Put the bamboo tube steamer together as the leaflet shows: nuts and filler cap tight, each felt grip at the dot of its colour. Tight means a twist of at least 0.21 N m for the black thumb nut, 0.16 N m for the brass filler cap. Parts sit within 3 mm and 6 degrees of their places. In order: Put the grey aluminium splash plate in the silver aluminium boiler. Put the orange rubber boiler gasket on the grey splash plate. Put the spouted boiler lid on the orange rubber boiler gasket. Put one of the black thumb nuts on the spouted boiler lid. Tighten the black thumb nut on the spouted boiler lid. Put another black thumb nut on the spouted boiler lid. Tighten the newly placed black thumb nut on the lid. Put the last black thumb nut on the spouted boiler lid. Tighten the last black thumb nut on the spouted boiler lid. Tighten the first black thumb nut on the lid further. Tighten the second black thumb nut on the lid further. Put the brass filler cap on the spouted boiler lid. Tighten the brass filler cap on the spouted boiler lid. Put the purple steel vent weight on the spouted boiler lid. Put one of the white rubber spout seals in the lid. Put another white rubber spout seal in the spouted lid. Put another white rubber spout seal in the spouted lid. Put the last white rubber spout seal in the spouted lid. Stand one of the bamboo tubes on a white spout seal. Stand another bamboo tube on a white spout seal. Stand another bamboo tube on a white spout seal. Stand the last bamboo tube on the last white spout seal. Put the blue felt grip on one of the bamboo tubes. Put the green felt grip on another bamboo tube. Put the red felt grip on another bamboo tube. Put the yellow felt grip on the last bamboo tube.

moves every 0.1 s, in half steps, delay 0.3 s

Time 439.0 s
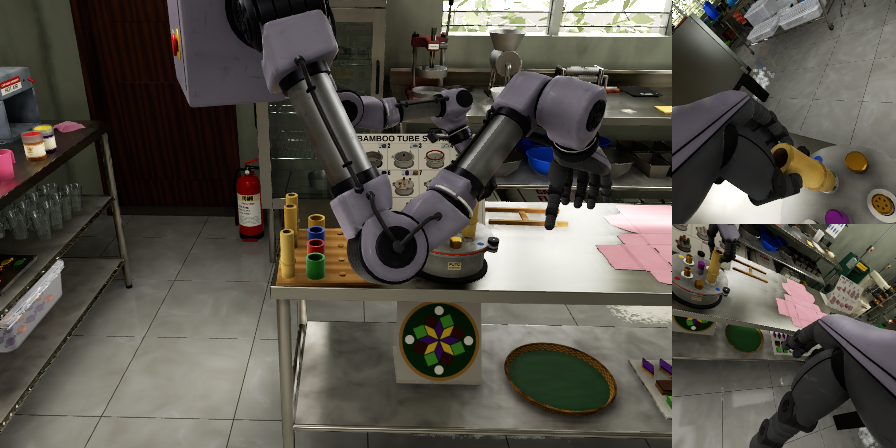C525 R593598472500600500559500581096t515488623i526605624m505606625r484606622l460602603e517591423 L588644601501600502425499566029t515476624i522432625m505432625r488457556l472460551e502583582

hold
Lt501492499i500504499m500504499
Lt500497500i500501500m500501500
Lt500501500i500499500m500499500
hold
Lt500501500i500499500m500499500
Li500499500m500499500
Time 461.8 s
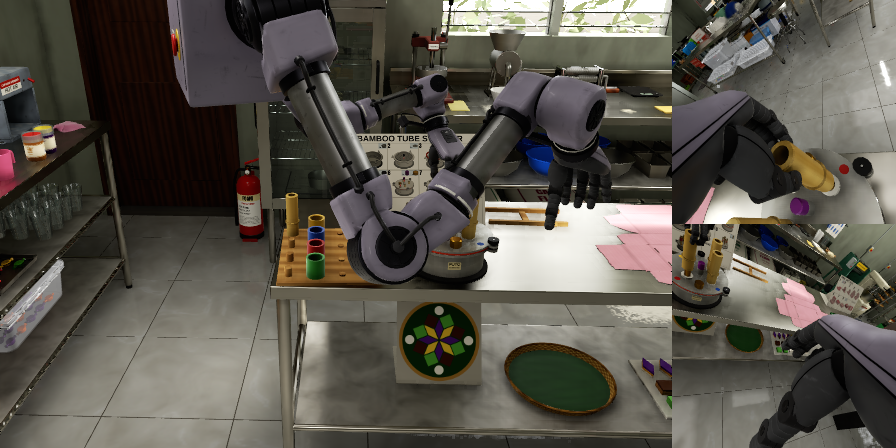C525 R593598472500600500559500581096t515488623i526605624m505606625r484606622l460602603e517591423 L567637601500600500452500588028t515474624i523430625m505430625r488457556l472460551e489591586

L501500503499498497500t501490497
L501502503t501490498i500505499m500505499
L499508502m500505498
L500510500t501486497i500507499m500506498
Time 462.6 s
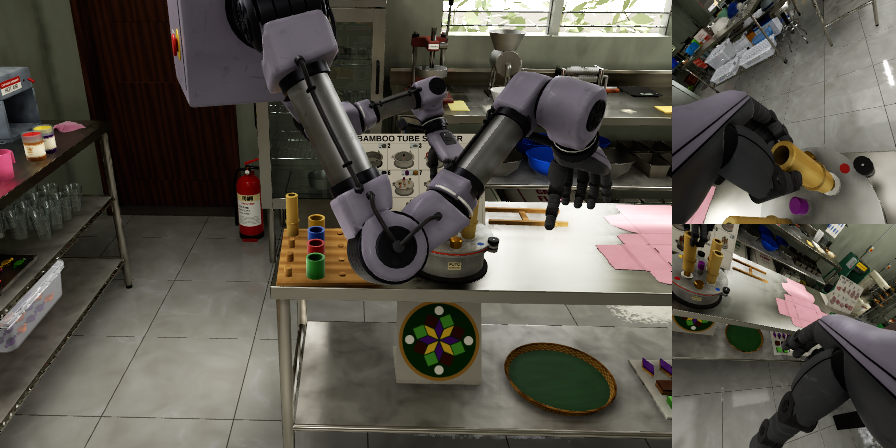C525 R593598472500600500559500581096t515488623i526605624m505606625r484606622l460602603e517591423 L567638601501600500452500588029t515474624i523430625m505431625r488457556l472460551e488591586

L500510500i500506499
L500510500t501487497
L500510500t501486497i500507499m500507498
L500508500
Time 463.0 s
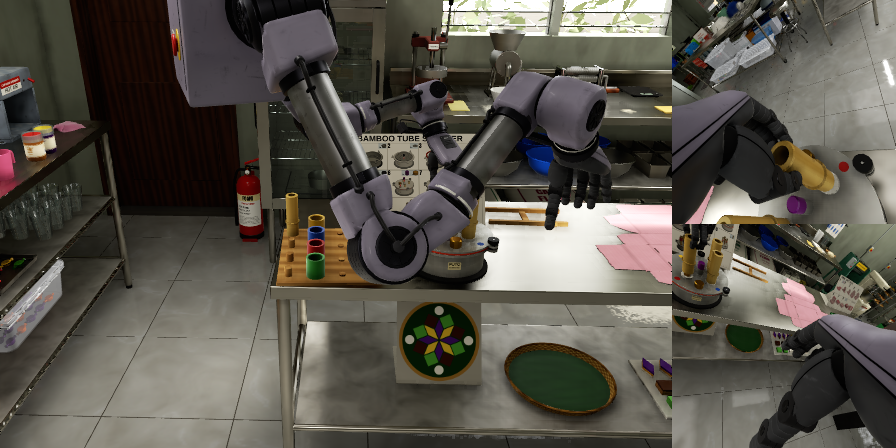C525 R593598472500600500559500581096t515488623i526605624m505606625r484606622l460602603e517591423 L567641602501600500452500588029t515474624i523430625m505431625r488457556l472460551e488591586

L500508500
L500510500t501487497
L500510500
L500508500t501489497i500506499m500506498
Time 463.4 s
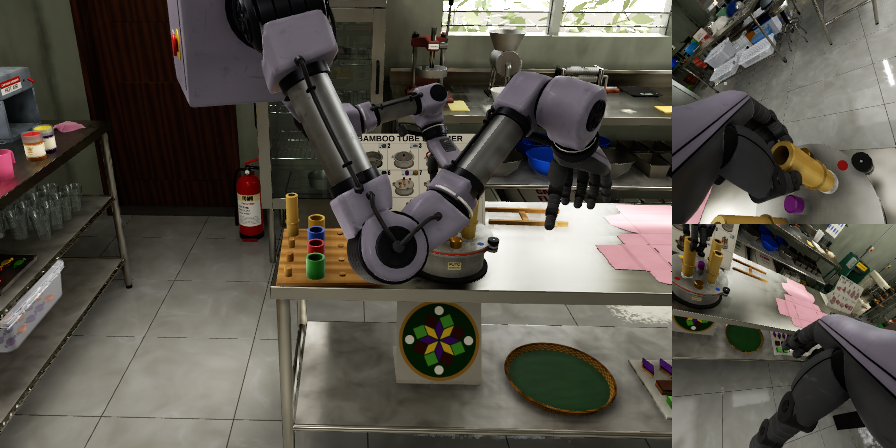C525 R593598472500600500559500581096t515488623i526605624m505606625r484606622l460602603e517591423 L567643602501600500452500588029t515474624i523430625m505431625r488457556l472460551e488591586

Li500505499m500505498
Lt501490498
hold
Lt501489498
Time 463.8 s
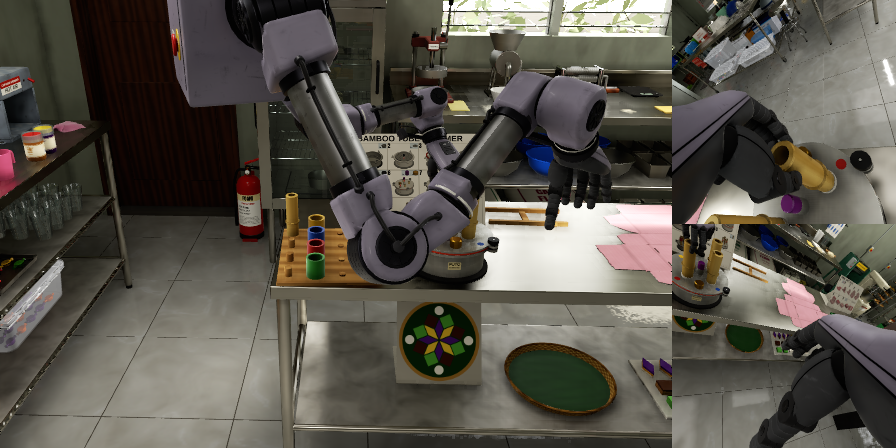C525 R593598472500600500559500581096t515488623i526605624m505606625r484606622l460602603e517591423 L567645602501600500452500588029t515474624i523430625m505431625r488457556l472460551e489591586

Lt501494499i500503500m500503500
Lt500500499i500499500m500500501
Lt500501500m500499500
Li500499500
Lt500501500i500499500m500499499
Li500499500m500498500
Lt500505500i500495500m500495500r500500501
Lt500509500i501492500m500492500r500502505l500501504
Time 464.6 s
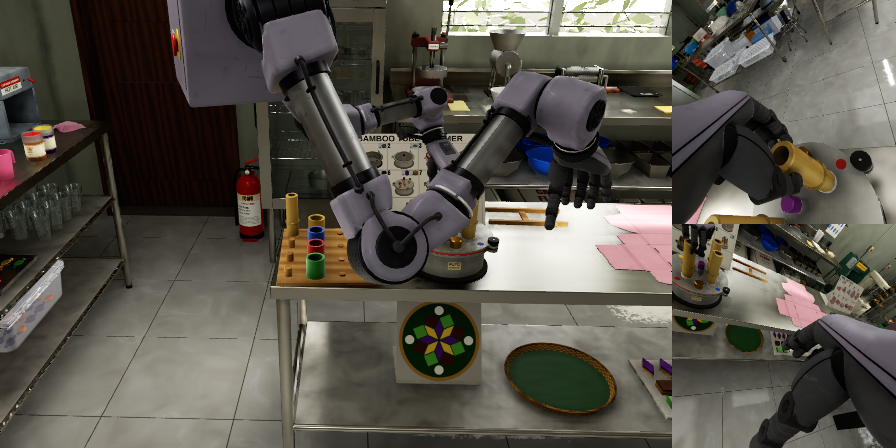C525 R593598472500600500559500581096t515488623i526605624m505606625r484606622l460602603e517591423 L567645602501600500452500588033t515476624i523428625m505429625r488457556l472460551e488591586

Li501494500r500501505
Lr500501505l500501504
Lr500501505l500501504
Lr500501505l500501504
hold
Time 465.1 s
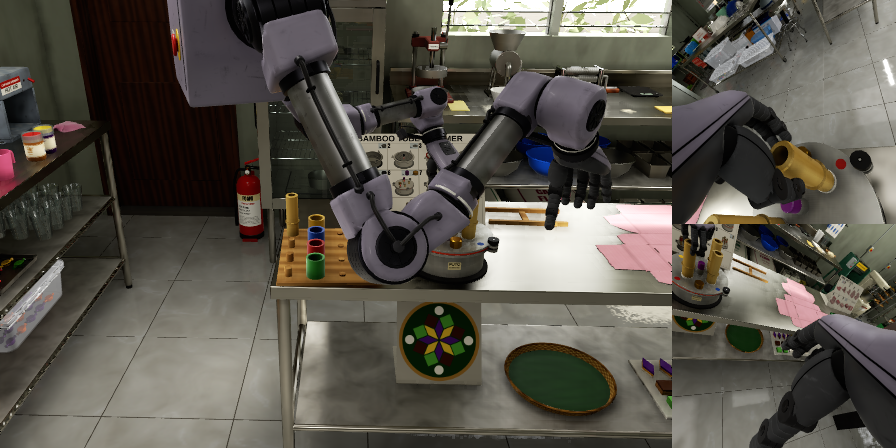C525 R593598472500600500559500581096t515488623i526605624m505606625r484606622l460602603e517591423 L567645602501600500452500588047t515483624i523421625m505422625r488459559l473461554e488591586

L500498500r500500502
L500486500
L500470500l500500501
L491456504
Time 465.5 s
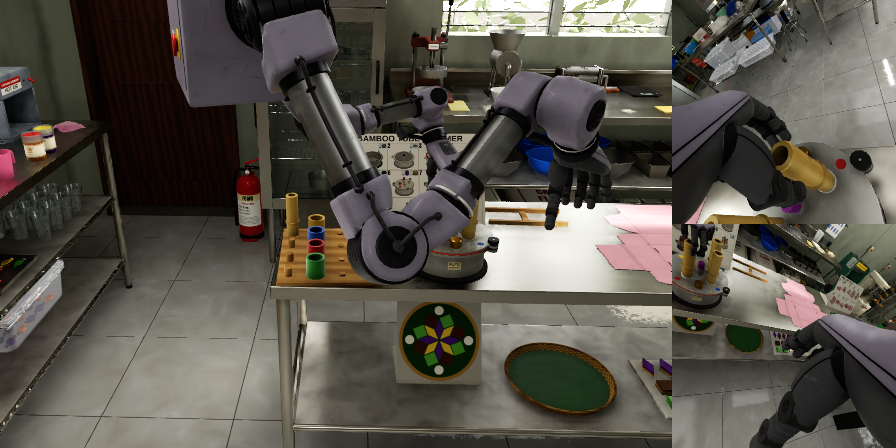C525 R593598472500600500559500581096t515488623i526605624m505606625r484606622l460602603e517591423 L567645602501600500452500588050t515485624i523421625m505421625r489460565l473462559e488591586

L477452513
L453464525499500502500
L425486540
L406506550
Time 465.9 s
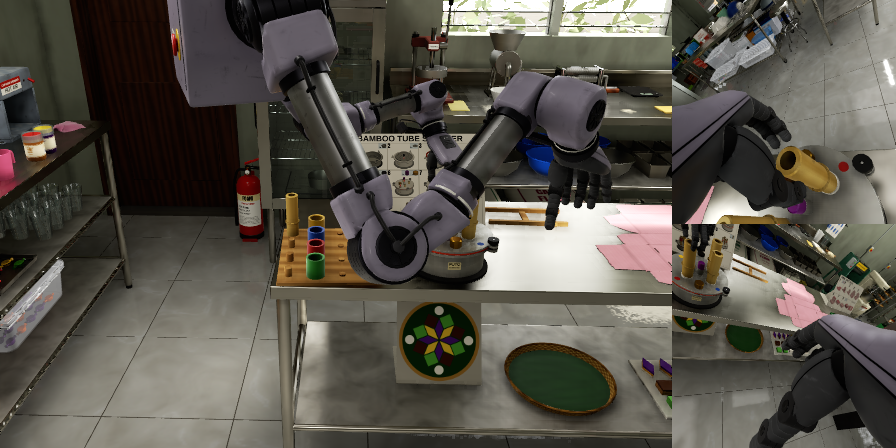C525 R593598472500600500559500581096t515488623i526605624m505606625r484606622l460602603e517591423 L566638602501600500452501588050t515485624i523421625m505420625r489460566l473462560e486592587

L400518553
L402524553
L401528552
L406528550
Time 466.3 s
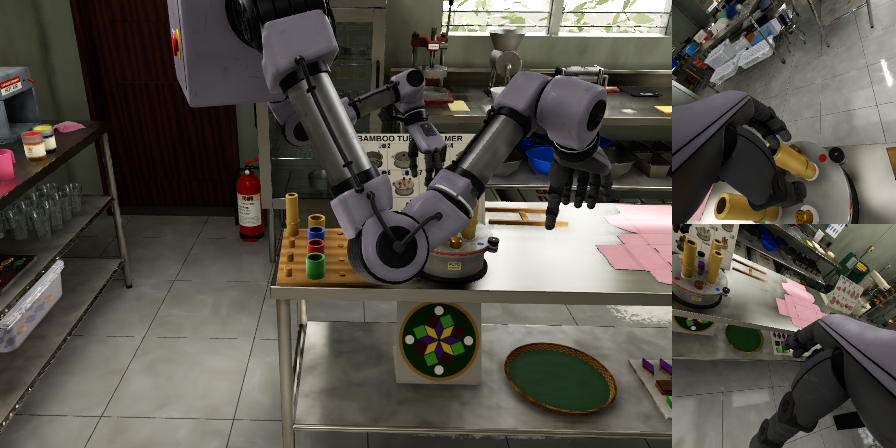C525 R593598472500600500559500581096t515488623i526605624m505606625r484606622l460602603e517591423 L550635610501600500452500588050t515485624i523421625m505420625r489460566l473462560e469596597

L405528552
L402528553
L401526550
L401526550
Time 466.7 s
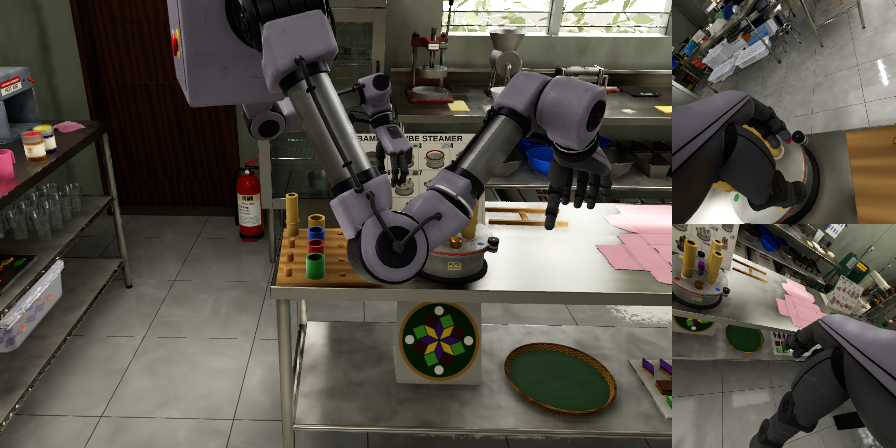C525 R593598472500600500559500581096t515488623i526605624m505606625r484606622l460602603e517591423 L530641621501600500452500588050t515485624i523421625m505420625r489460566l473462560e447592609

L401526550
L406524550
L403524551499502502500
L402524553
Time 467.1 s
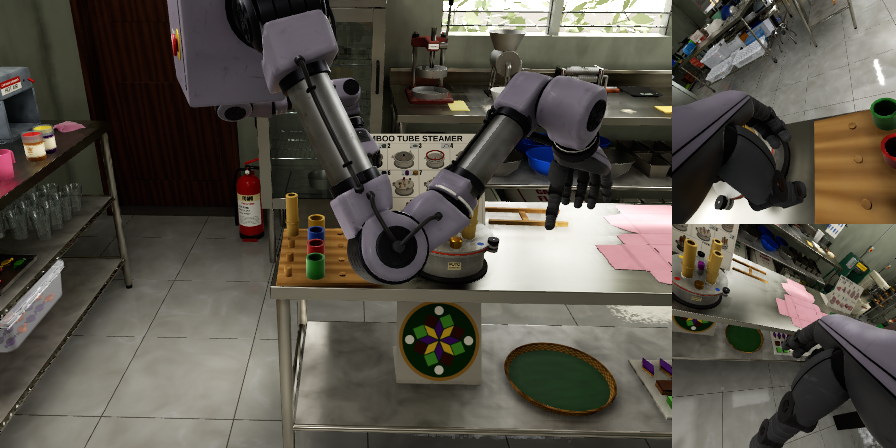C525 R593598472500600500559500581096t515488623i526605624m505606625r484606622l460602603e517591423 L512646630501600500452500588050t515485624i523421625m505420625r489460566l473462560e432585618

L401524550
L403524546
L406524545
L411522544
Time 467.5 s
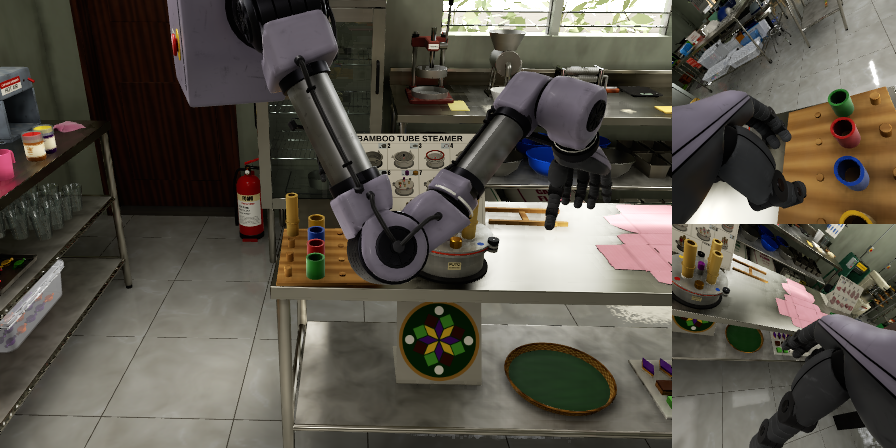C525 R593598472500600500559500581096t515488623i526605624m505606625r484606622l460602603e517591423 L489651642500600500452500588050t515485624i523421625m505420625r489460566l473462560e417568628

L424518537
L446514526
L473508513
hold
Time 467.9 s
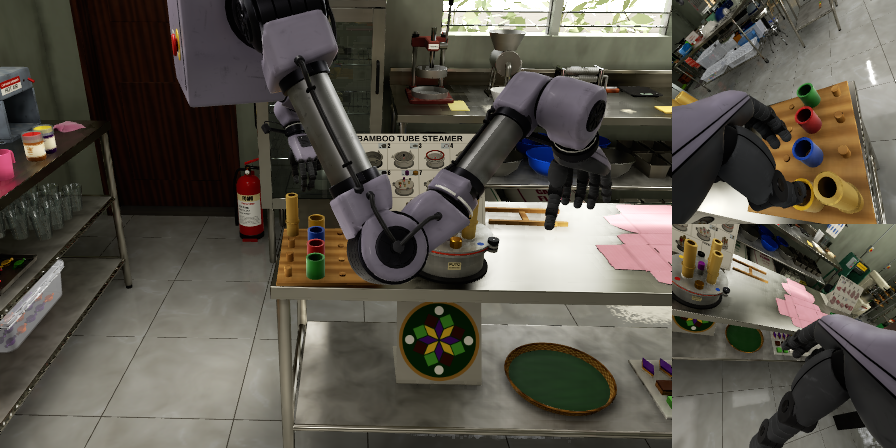C525 R593598472500600500559500581096t515488623i526605624m505606625r484606622l460602603e517591423 L470656651500600499452501588050t515485624i523421625m505420625r489460566l473462560e413561631

hold
hold
L500500500
L500504500
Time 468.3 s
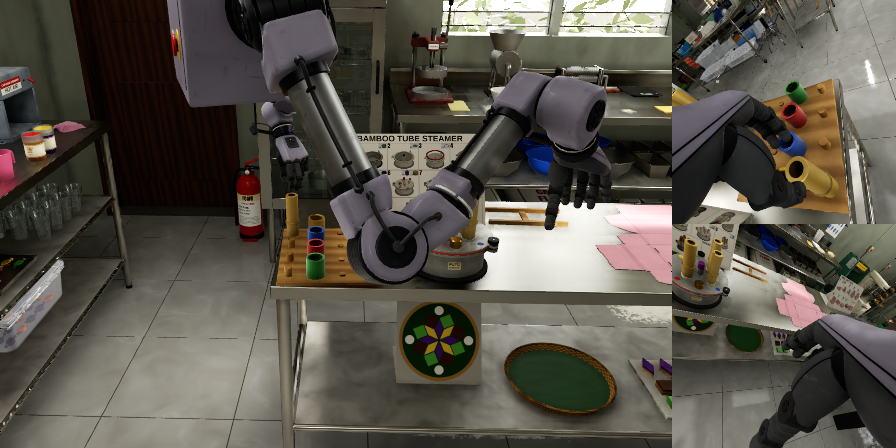C525 R593598472500600500559500581096t515488623i526605624m505606625r484606622l460602603e517591423 L465658653500600499452501588050t515485624i523421625m505420625r489460566l473462560e413560631

L502520501
L506536501
L507544499502498501500
L506540501
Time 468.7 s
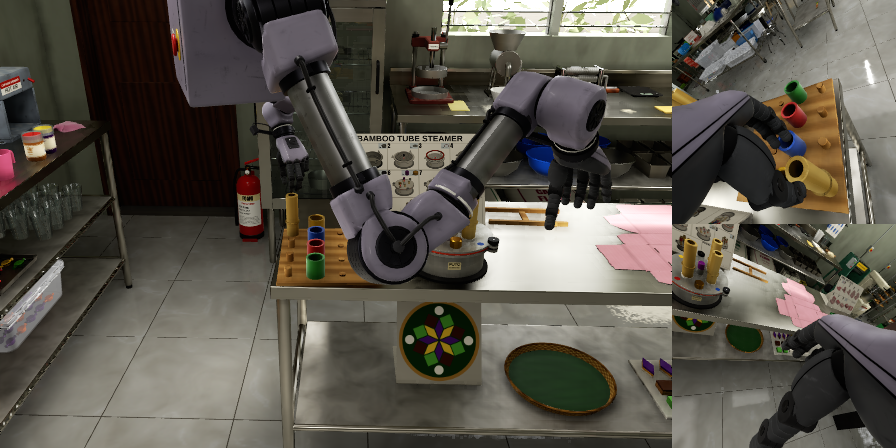C525 R593598472500600500559500581096t515488623i526605624m505606625r484606622l460602603e517591423 L465659654500600499453500588050t515485624i523421625m505420625r489460566l473462560e413563630

L504534502
L502528501
L502514501
hold
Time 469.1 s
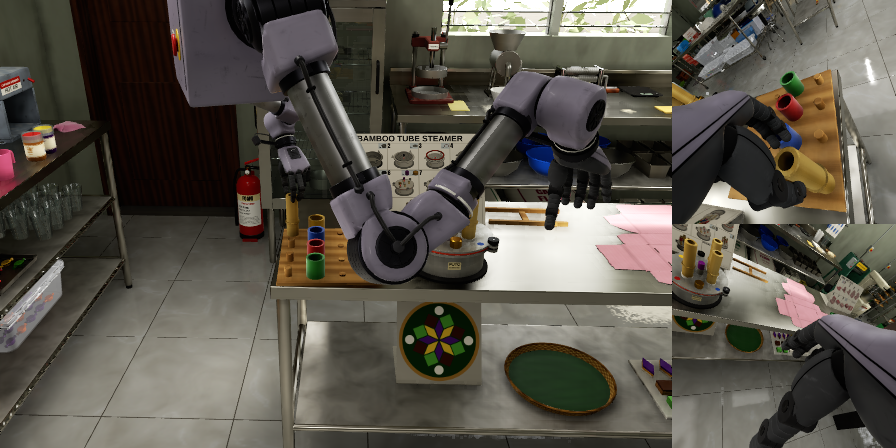C525 R593598472500600500559500581096t515488623i526605624m505606625r484606622l460602603e517591423 L466667654500600500452500588050t515485624i523421625m505420625r489460566l473462560e417570626

L500500500
hold
hold
hold
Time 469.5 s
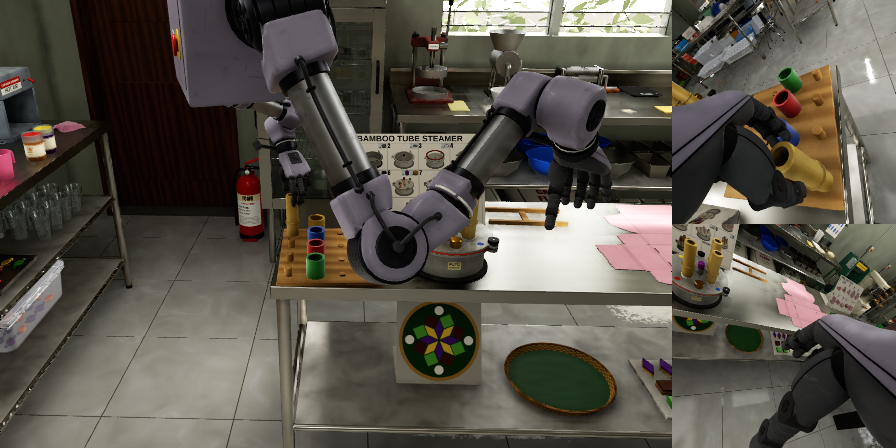C525 R593598472500600500559500581096t515488623i526605624m505606625r484606622l460602603e517591423 L466669654500600500452500588050t515485624i523421625m505420625r489460566l473462560e420574624

L502498501t500496500i500503500m500503500
Lt500493500i499507500m500506500
Lt500490500i499510500m500509500
L500498500t500496500i500505500
Lt500497500i500505500
Lt500497500m500504500
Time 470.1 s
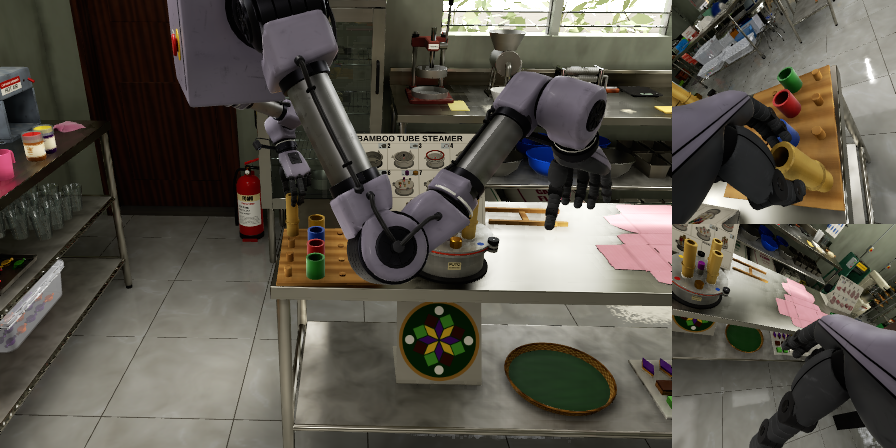C525 R593598472500600500559500581096t515488623i526605624m505606625r484606622l460602603e517591423 L466669654499600500452500588041t515481624i523425625m505425625r489460566l473462560e420574624

L500502500
L500500500t501495499i500503499m500502499
L502486501t501485496i499508498m500506498r500500498l500500498
L501470503t502477494i499512497m500509497r500500497
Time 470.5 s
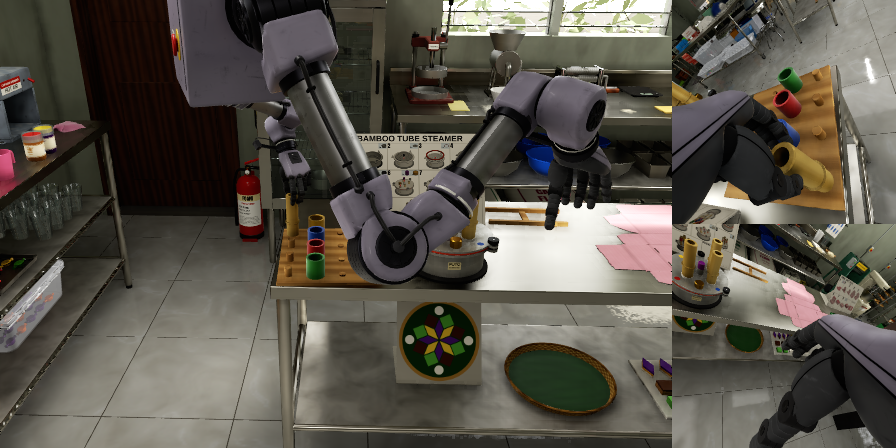C525 R593598472500600500559500581096t515488623i526605624m505606625r484606622l460602603e517591423 L466669654500600500452500588031t515477625i522431626m505431625r489460566l473462560e420574624

L503454504t502481494i499510497m500508497l500500497
L510446498t502482495i499511497m500509497r500500497
L534444486498496499500t502484496m500508498r500500497l500500498
L561448478498494499500t502485497i499510498m500507498l500500498
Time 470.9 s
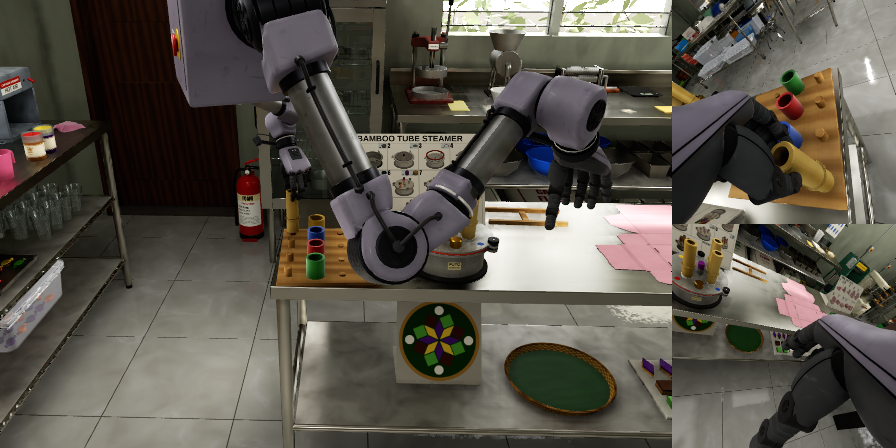C525 R593598472500600500559500581096t515488623i526605624m505606625r484606622l460602603e517591423 L467664654499600501452499588029t515475624i522431625m505432625r489460563l473462558e416569627

L584458470498492499500t501488497i499508498m500505498r500500497l500500498
L594466468500492500500t501491498i500506499m500504499l500500498
L598470468500490500500t501492498m500503499r500499497l500499498
L599470466501490498500i500505499l500499498
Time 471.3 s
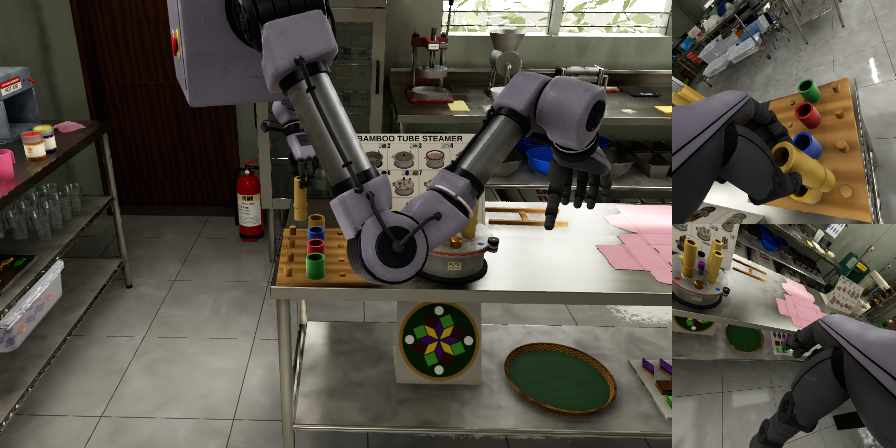C525 R593598472500600500559500580096t515488623i526605624m505606625r484606622l460602603e517591423 L478653650499600500449500586029t515476624i522432625m505432625r489460560l473462555e415563631

L602470465501490498500r500499498l500499498
L602470465500490500500r500499499l500499498
L601474467500488500500
L597478470500488500500
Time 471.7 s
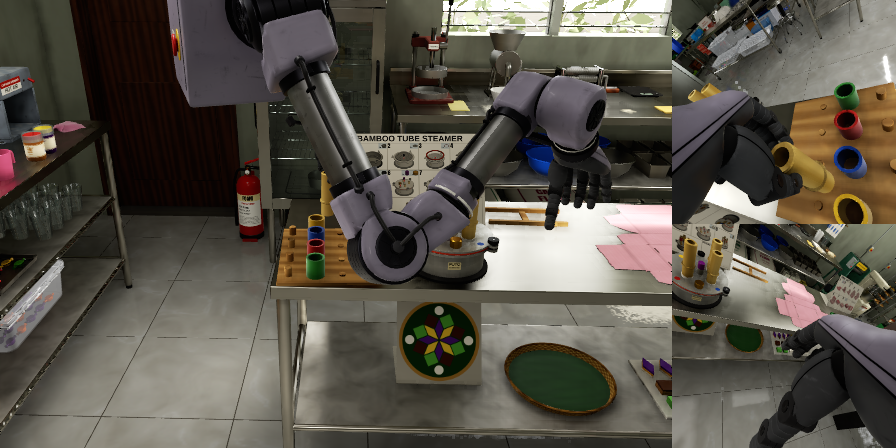C525 R593598472500600500559500581096t515488623i526605624m505606625r484606622l460602603e517591423 L499647643500600500443499582030t515476624i522431625m505432625r488459557l473461553e422572627

L600478469500490500500t501491499i500506499r500499499l500499499
L604476469501490498500
L606472470501488498500t501490498m500504499
L599472471500488500500t501489498
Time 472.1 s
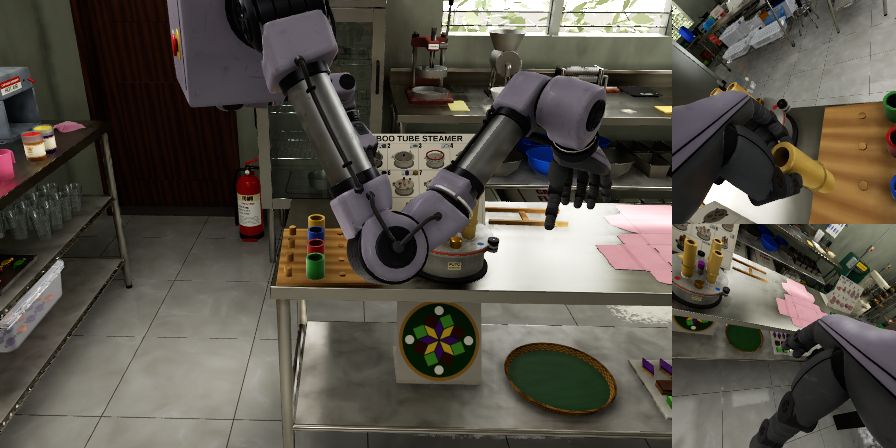C525 R593598472500600500559500581096t515488623i526605624m505606625r484606622l460602603e517591423 L517642638499600500437499578030t515476624i522431625m505432625r488458556l472460551e432581622

L600470469500490500500
L598472468500492500500t501490498
L598474468500492500500
L598478468501492498500
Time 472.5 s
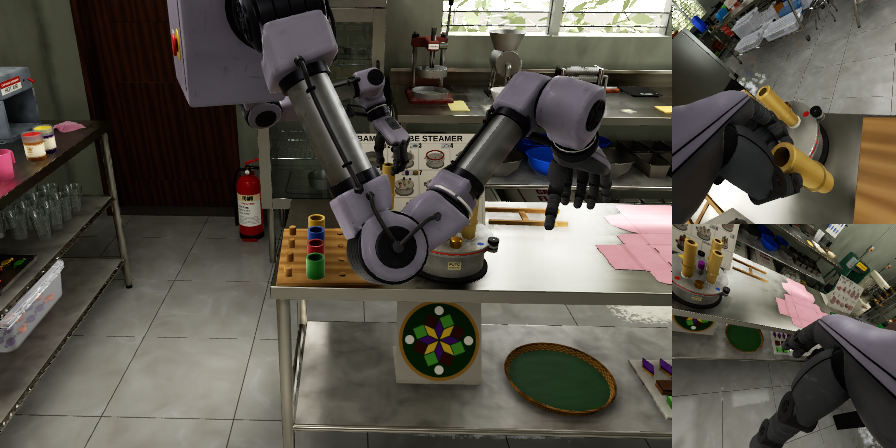C525 R593598472500600500559500580096t515488623i526605624m505606625r484606622l460602603e517591423 L541636631499600500430500572029t515476624i522431626m505432625r488457556l472459550e457591610

L587488471503492499500t501492499m500503499
L568502477502494501500
L544518485i500505499
L523528492501498498500t501492498
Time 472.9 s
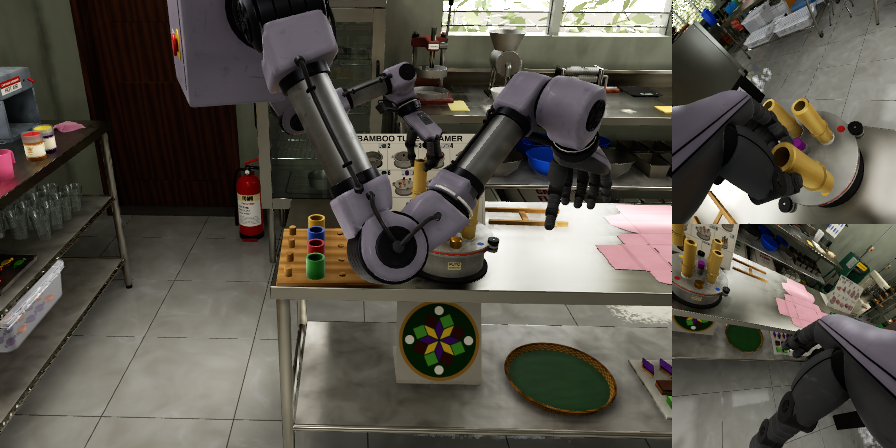C525 R593598472500600500559500580096t515488623i526605624m505606625r484606622l460602603e517591423 L561632624500600500426500568030t515476624i522431626m505432625r488457556l472459550e477590601

L506522497t501493498m500502499r500500501l500501501
L501510498t501494498i500504499
Lt501493499r500501502l500501502
Lt501490498i500506499m500504499r500500501l500500501
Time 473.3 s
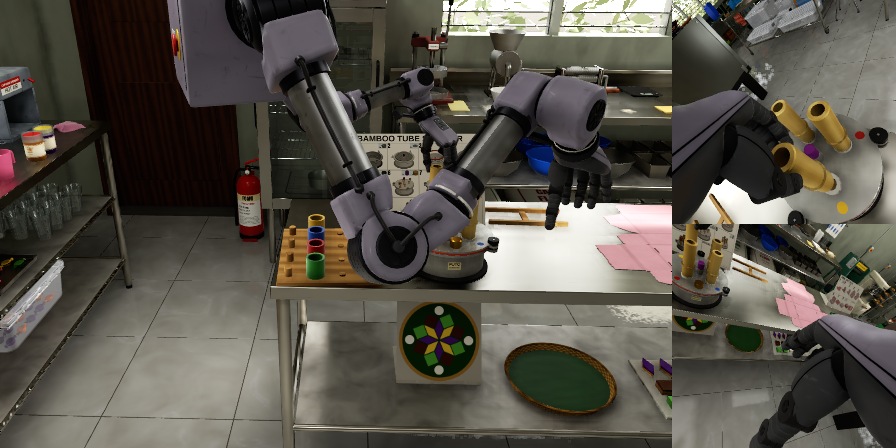C525 R593598472500600500559500581096t515488623i526605624m505606625r484606622l460602603e517591423 L567636622499600500425500566030t515476624i522431626m505432625r488457556l472460551e484589598

Lt501487497i499507498m500505498
L501502498499500502500r500499499l500499499
L501504498497500501500i499508498
L501506498t501490498i500507499m500504499
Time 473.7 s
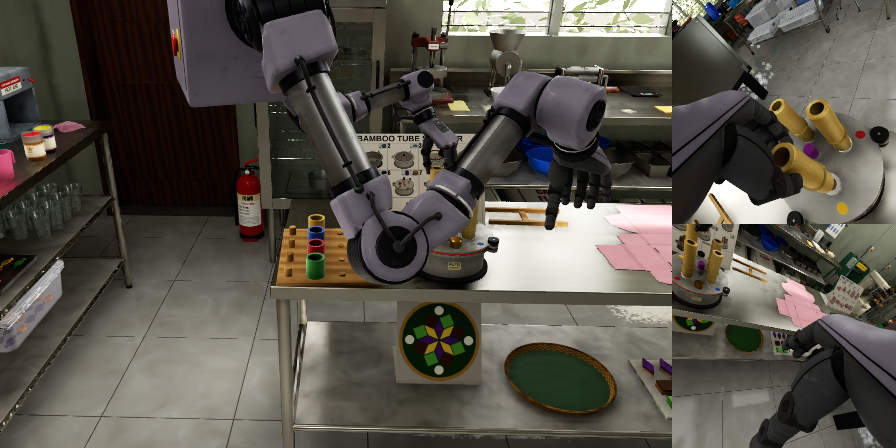C525 R593598472500600500559500581096t515488623i526605624m505606625r484606622l460602603e517591423 L567636622500600500425500566029t515476624i522431626m505432625r488457557l472460552e484589598

L498508499t501491499i500506499r500500499
L501510498
L501512498m500503499
L502510501t501492499i500505499
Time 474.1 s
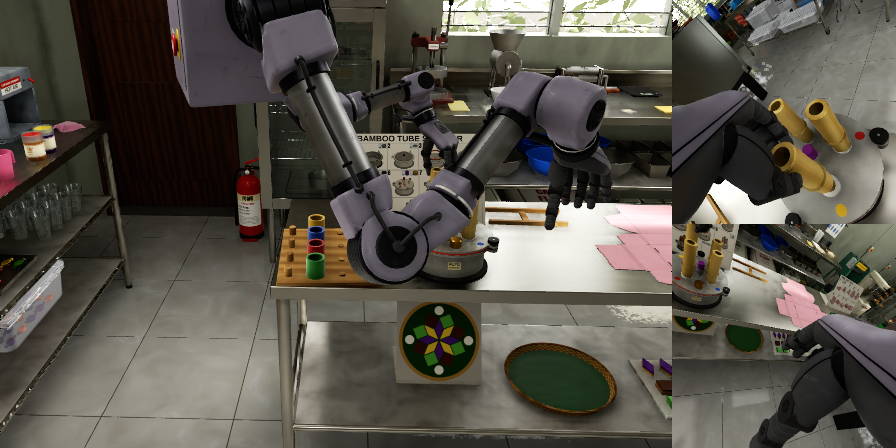C525 R593598472500600500559500581096t515488623i526605624m505606625r484606622l460602603e517591423 L568637622499600499425500566029t515476624i522431626m505432625r488457556l472460551e484589598

L500510500t501493499m500502500r500500501
L500510500t501494499i500504499r500501501l500501501
L500510500r500501502
L500510500t500495499m500501499r500501502l500501502
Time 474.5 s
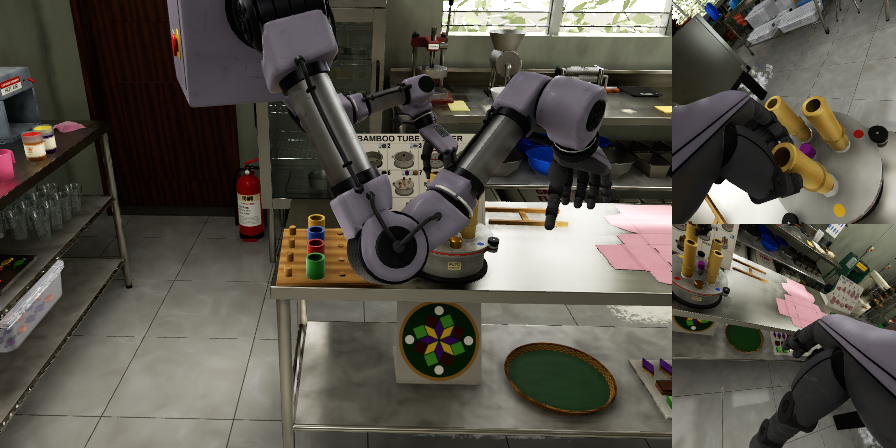C525 R593598472500600500559500581096t515488623i526605624m505606625r484606622l460602603e517591423 L568640621499600499425500566030t515477625i522431626m505432625r488457556l472460551e485589597

L502510501r500501503l500501502
L500512500
L500512500i500503499
L500510500t501494499i500504499m500502500
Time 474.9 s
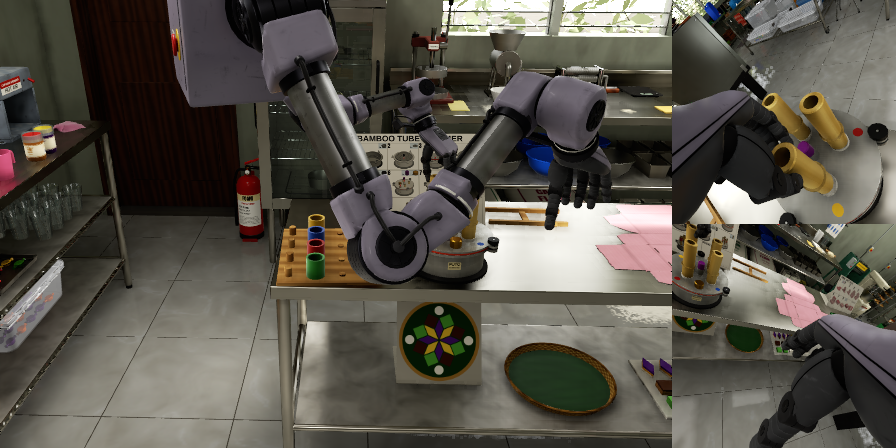C525 R593598472500600500559500581096t515488623i526605624m505606625r484606622l460602603e517591423 L568642621499600499425500566030t515477625i522431626m505432625r488458558l472461553e485589597

L500508500t501493499
L500506500i500505499r500500499
Lm500503499l500500499
hold
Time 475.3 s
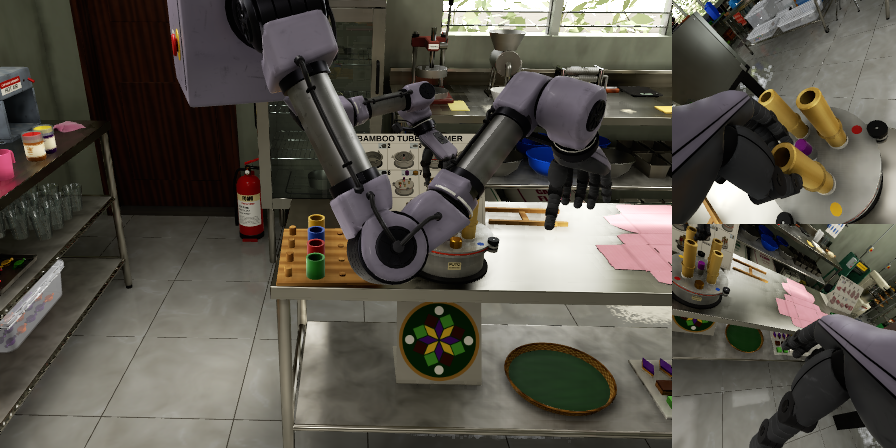C525 R593598472500600500559500581096t515488623i526605624m505606625r484606622l460602603e517591423 L568644621499600499425500566030t514477625i522431625m505432625r488459560l473461554e485589597

Lt501492498r500499499l500499499
Lt501494499i500504500m500502500
Lt500498500i500501500m500501500r500501500l500500501
Lt500501500i500499500m500499500r500501501l500501501
hold
L500500500t500501500i500499500m500499500
Lt500501500i500499500m500499500
Lt500503500i500497500m500497500
